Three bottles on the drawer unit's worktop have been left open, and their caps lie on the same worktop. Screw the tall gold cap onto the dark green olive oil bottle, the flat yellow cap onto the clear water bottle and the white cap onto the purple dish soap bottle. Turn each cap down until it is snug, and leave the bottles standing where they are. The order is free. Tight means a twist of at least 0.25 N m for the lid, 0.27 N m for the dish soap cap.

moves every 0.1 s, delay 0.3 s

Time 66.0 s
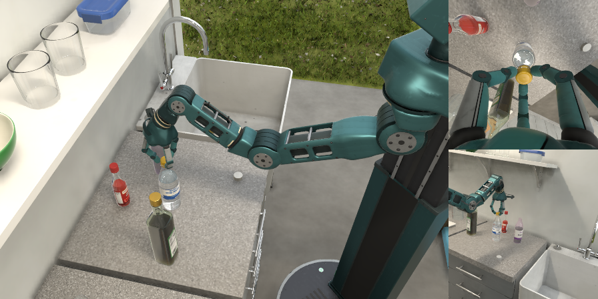C545 R455726466500600500600500494029t500479652i521512652m481511652e529698449

R501499501500461500500
R501499501500453500500t500498501i500500501m499501501
R500499500499452500500i500500501m498501501
R500500500499453500500i500500501
R500499500500456500500t500499501i501501501
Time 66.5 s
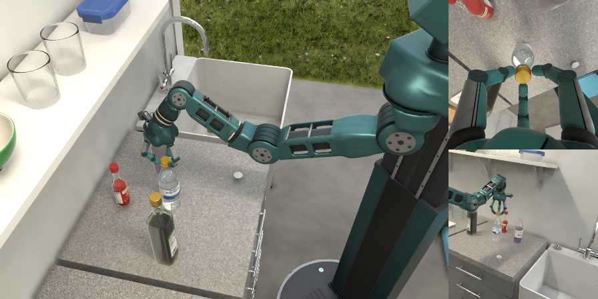C545 R456726466501600501594499534034t500475651i523513651m479512651e529695452

R500499500500472500500t500499500i501501500m499501500
Rt500498500
Rm499501501
hold
Rt500501500i499499500m501500500
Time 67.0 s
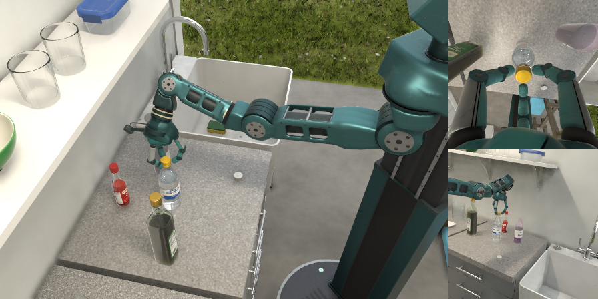C545 R456725466501600501550499586037t500473652i523514652m477513652e525679457

R499501500t500504500i496498500m504498500
hold
Rt500504500m504498500
R500500500t500504500i496498500m504498500
R500501500t500504500m504498500
Rt500501500i501500500m501500500
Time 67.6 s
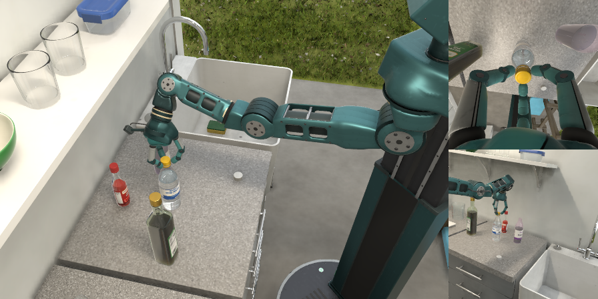C545 R455726466500600500551499586032t500475652i521512652m479512652e525678458

R500506500t500508497i490494495m511493495
R500510500500502500500t500517492i478487487m523487486
R500510500500514500500t500525486i468482478m532482477
R500509500500530500500i470483479m531482478
R500509500500540499500i471483481m530483480
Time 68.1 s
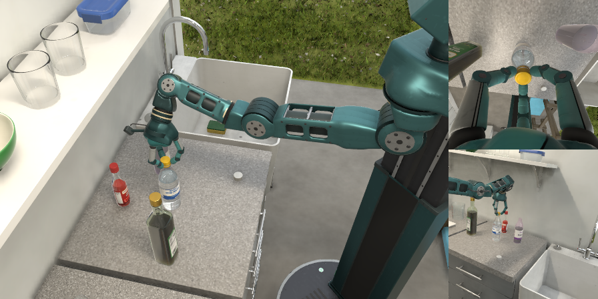C545 R455727466500600500551499586027t500479652i519511652m481511652e525678458

R500509500500545499500m529483480
R500509500500548499500
R500509499500549499500
R500509500500541500500
R499508500500522500500
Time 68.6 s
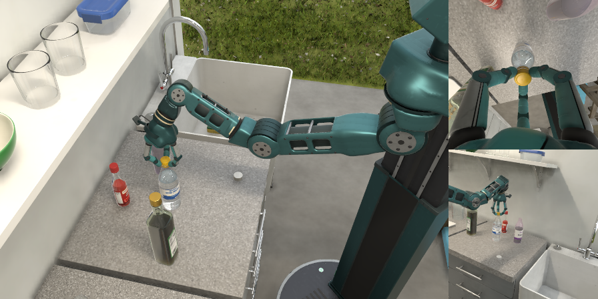C545 R455727466500600500592500539024t500479651i518510651m482510651e529693454

hold
hold
R500505500t500519490i477486486m524486485
R500502500t500508497i490494496m510494496
R499500500t500499500i500500501m500500501
